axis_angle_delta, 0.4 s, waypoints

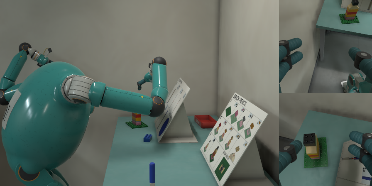R 516 106 224, 3 77 -63, 100 -4 0, 72, tips 0 -45 145, 12 44 146, -12 44 146. L 88 410 305, 80 -15 -58, -18 -98 0, 72, tips 0 45 145, 12 -44 147, -12 -44 147. Base. Camera -225 -1792 548, 34 93 -17, 94 -34 -1

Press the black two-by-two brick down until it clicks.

right position: 0.0 -1.7 0.7; rotation: -0.20 0.49 0.85 0.2; gripper: 7.2; thumb: 0.0 0.0 0.0; index: 0.0 0.0 0.0; middle: 0.0 0.0 0.0
left position: 0.0 0.0 0.0; gripper: 7.2; thumb: 0.0 0.0 0.0; index: 0.0 0.0 0.0; middle: 0.0 0.0 0.0
base: 0.0 0.0 0.0
